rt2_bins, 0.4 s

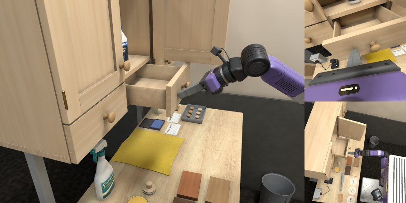R 804 -303 1376, 83 -5 -55, -6 -100 -1, 0. Camera 634 450 1722, 32 -84 -44, -94 -34 -2

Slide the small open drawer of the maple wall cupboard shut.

0 172 128 128 125 129 124 254
